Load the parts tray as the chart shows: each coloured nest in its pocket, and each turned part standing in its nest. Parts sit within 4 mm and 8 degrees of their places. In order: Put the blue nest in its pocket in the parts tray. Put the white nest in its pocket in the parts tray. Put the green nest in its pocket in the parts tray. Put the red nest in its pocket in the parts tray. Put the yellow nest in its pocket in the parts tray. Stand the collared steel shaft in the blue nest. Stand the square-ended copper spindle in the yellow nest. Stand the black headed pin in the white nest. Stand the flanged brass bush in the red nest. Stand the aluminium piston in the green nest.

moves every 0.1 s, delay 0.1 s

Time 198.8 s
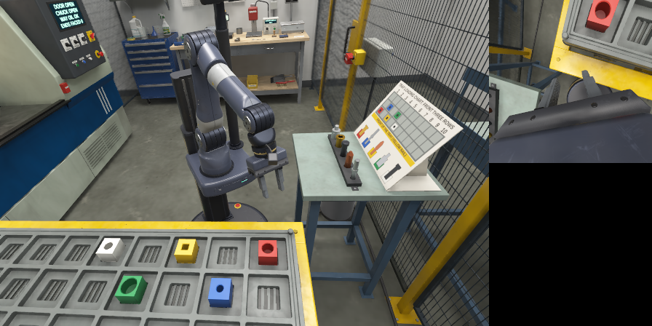C537 R514629382516596476414501449046e462541460

R549501525499488498500
R549501525499488499500
R549501525499487499500
R549501525499487498500
R549501525500488498500
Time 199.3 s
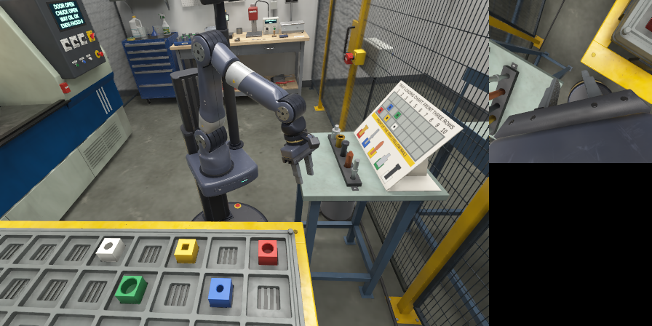C537 R541629397522595479428501430046e469542460

R548501525500488499500
R549501525499487499500
R547501525499486498500
R542502523499484498500
R537502520499483498500
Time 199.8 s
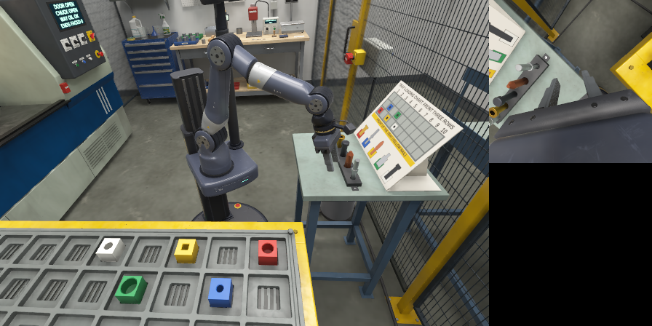C537 R570630413529594484450501413046e484547458

R535502518499485498500
R533502517499489498500
R533503518500494499500
R532505518
R525507514
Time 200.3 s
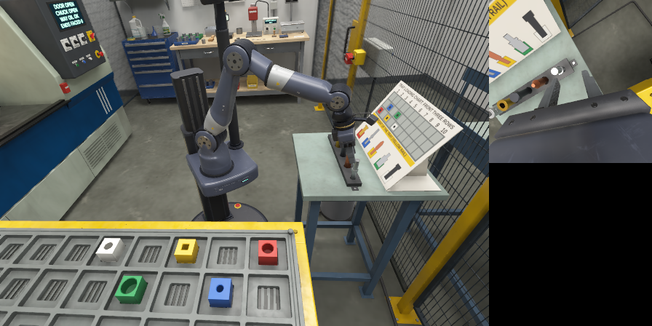C537 R589632423533594489469500405046e497552458

R516507508
R507504503
hold
hold
hold
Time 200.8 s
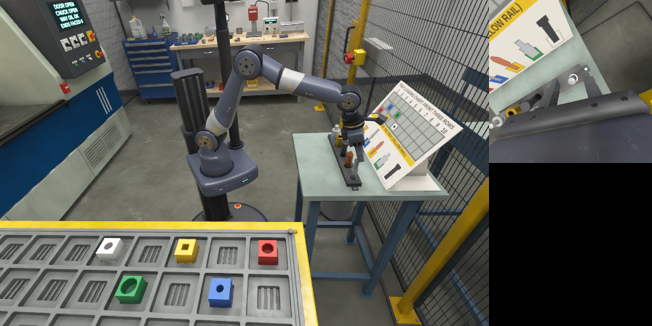C537 R595634427534594489469500405046e500554458

hold
hold
R498499500
hold
R498499500
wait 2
R499507500
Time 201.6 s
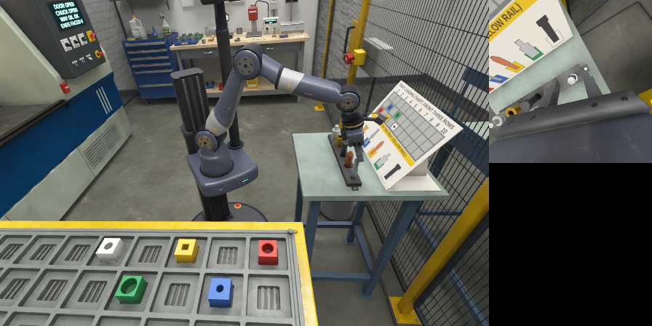C537 R595634427534593489469500405046e500554458

R499516501
R498522501
R498523500499500500486
R499521500
R499516501
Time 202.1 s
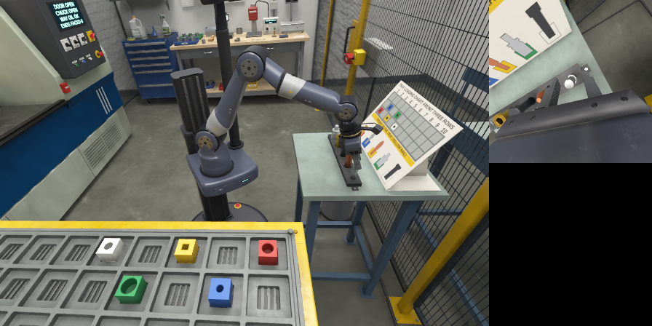C537 R595645427534593489469500405036e503556457

R498508501
R498502500
hold
R499499500500500500468
hold
hold
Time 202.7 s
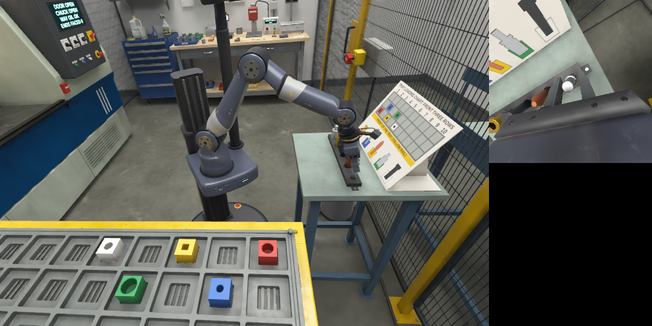C537 R595648427534593489469500405031e504557457

hold
hold
hold
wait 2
R499490500
R499478500
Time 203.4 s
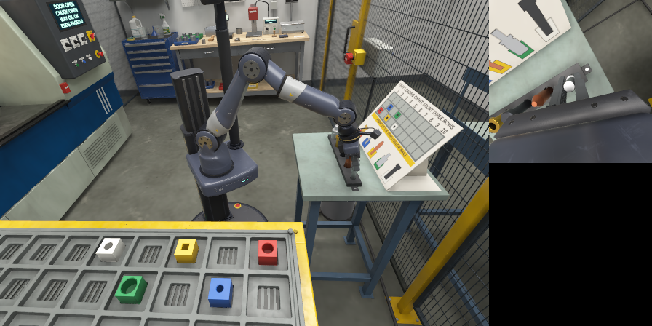C537 R595648427533594489469500405017e504557457

R498464499500500499500
R495456496
R485454487
R475460478500501500500
R468471473501505500500
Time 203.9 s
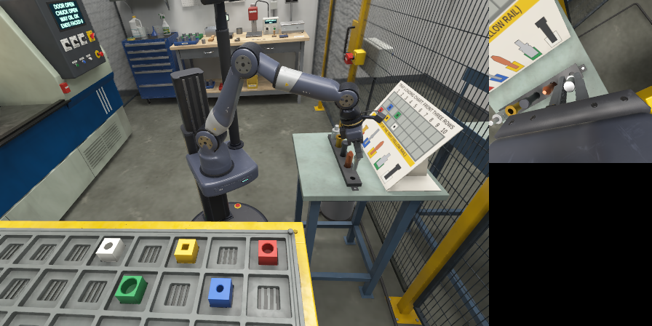C537 R591627423534593489469500405017e494551457

R466482471500510500500
R462489468500514500500
R458492465500515500500
R456494463500514500500
R457496463500512501500
